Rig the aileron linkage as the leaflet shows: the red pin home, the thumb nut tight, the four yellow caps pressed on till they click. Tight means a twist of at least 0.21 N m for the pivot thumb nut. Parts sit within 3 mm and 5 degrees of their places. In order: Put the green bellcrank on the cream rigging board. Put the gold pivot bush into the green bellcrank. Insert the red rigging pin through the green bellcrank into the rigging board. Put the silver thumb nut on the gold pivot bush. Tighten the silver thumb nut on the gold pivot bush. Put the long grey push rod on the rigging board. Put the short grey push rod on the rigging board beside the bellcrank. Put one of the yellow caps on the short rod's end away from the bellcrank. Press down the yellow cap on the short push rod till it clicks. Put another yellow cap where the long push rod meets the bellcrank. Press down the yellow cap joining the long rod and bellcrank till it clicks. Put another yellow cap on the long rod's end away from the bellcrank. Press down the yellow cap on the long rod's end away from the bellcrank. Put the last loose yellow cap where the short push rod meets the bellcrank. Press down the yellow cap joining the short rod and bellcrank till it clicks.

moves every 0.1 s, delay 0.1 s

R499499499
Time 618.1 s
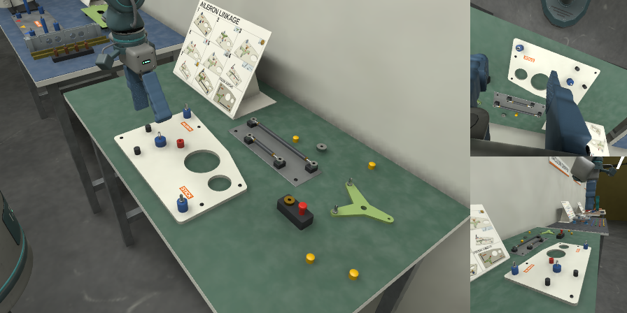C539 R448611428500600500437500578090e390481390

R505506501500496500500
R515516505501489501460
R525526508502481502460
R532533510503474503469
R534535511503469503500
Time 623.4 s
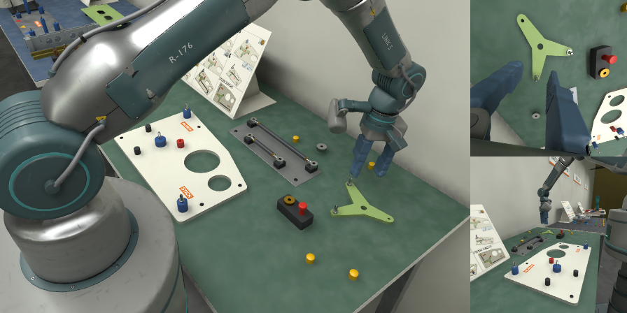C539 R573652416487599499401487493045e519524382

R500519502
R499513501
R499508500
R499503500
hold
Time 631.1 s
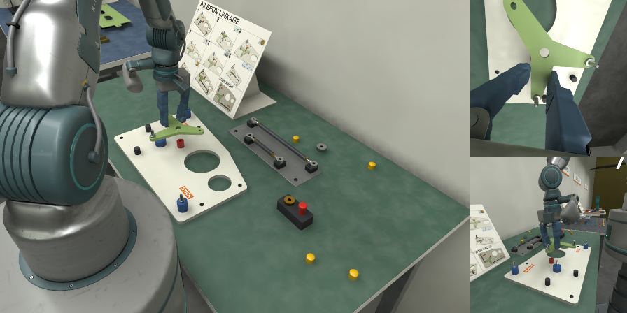C539 R443649471490599493413488452032e447507417

R462508521
R472512515
R485514508
R495512503
R499506500
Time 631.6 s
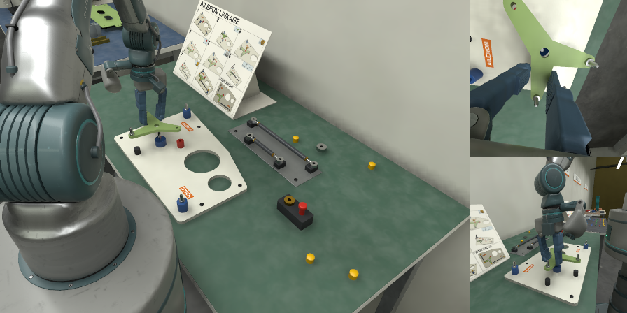C539 R433656477489599493414488451032e440515423

hold
R500498498
hold
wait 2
R500499498
R501499497
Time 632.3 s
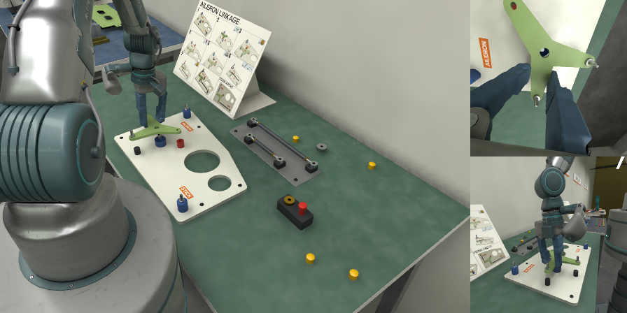C539 R433656477489599494414488451032e440515424

hold
hold
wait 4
R501499499500499500500
R501502500500498500500
R500505500
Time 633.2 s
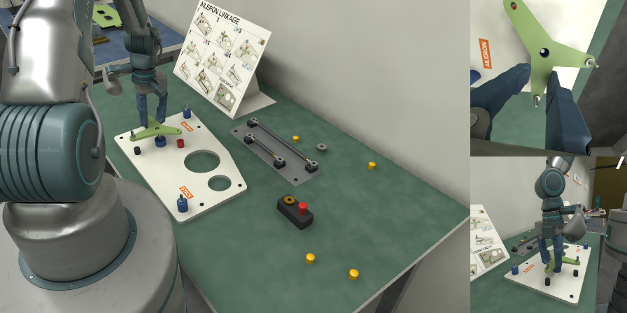C539 R434657477489599493415487449032e440516424

R499507499
R499508498
R500509498
R500509498
R500506498
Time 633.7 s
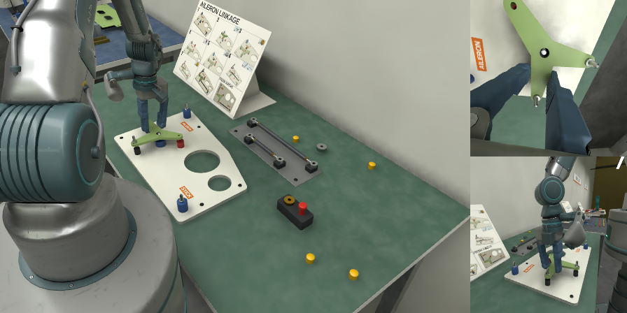C539 R434662477489599493415487449032e440520426

R500502499
hold
hold
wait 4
R501500498
R501502498
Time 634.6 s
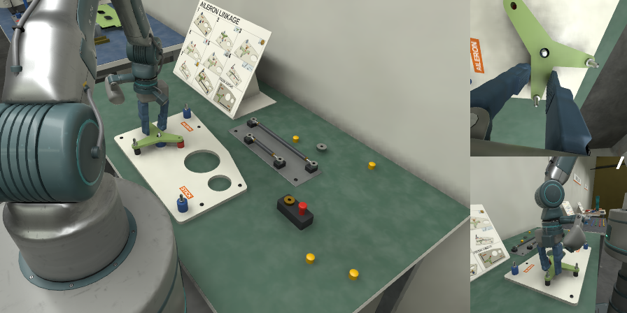C539 R434663477489599493415488449032e440521427

R501502498
hold
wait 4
R500500498501500500515
R500500498501500500508
hold
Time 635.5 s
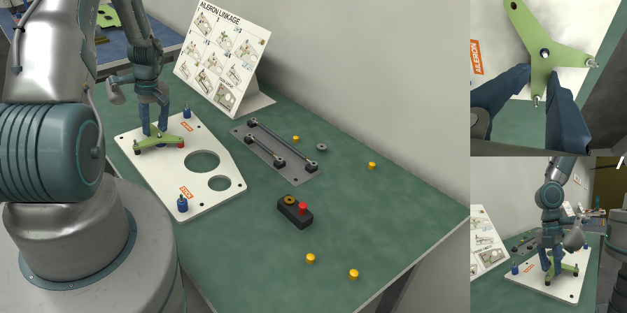C539 R434664477489599494415488449040e440521427

R500499499
hold
hold
R498497498
R497493497
R498479498
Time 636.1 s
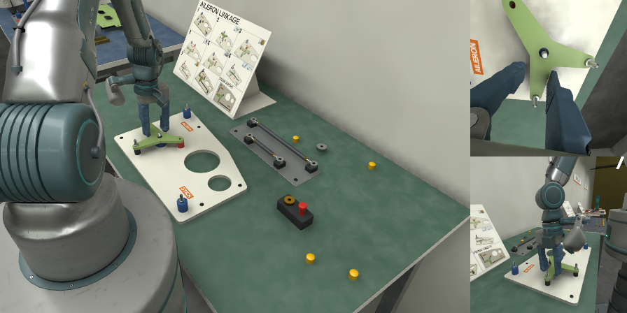C539 R433663477490599494415488449041e440520426

R502466497
R515463488500499501500
R528471477
R538482469499499500500
R542491466499499500496
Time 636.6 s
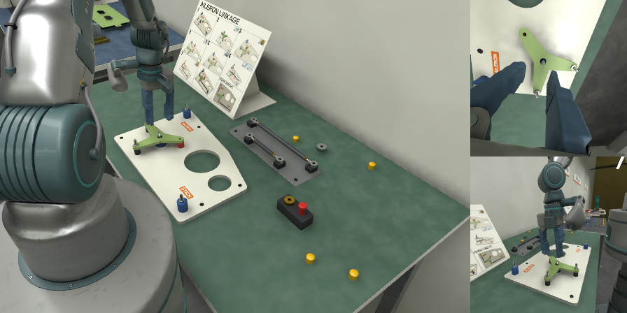C539 R443649469489599494415487448041e446507417

R544497465499499500500
R545499465499499500500
R544498464499498500500
R543497464
R543497465500499499500
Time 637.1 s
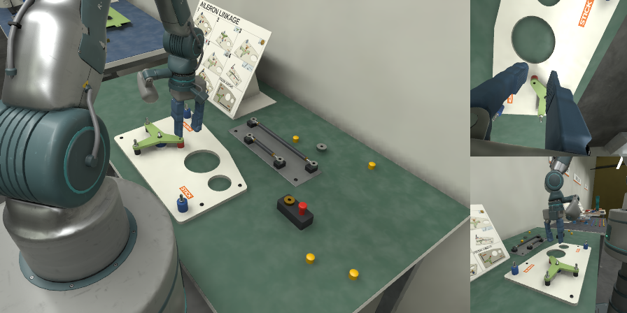C539 R467648451488599493417486446037e461502410

R545498466500498499500
R545499466
R545500466499499500500
R546498466499498500500
R546497465
